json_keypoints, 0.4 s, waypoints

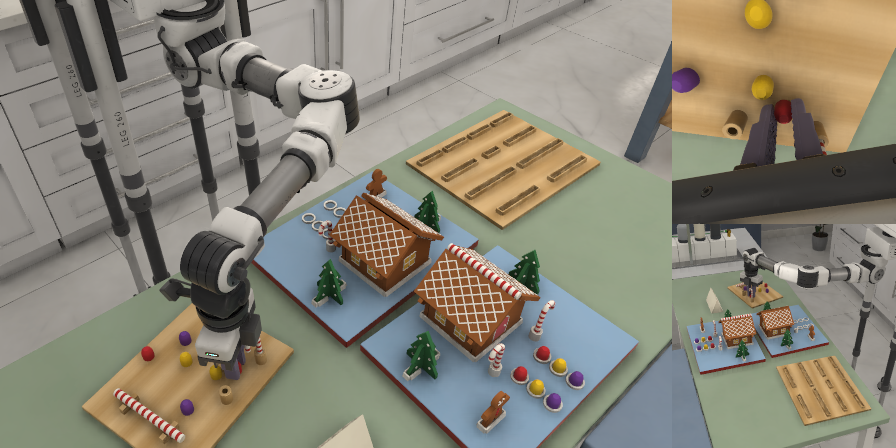R 759 -283 29, 0 -1 -100, -62 78 0, 16. Base. Camera 1234 -487 781, -56 47 -68, 65 76 0
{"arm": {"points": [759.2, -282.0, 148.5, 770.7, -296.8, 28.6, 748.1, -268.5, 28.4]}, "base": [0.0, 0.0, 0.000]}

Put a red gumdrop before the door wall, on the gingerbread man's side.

{"arm": {"points": [755.4, -264.8, 269.5, 760.9, -272.9, 149.5, 749.0, -256.9, 149.5]}, "base": [0.0, 0.3, 0.000]}
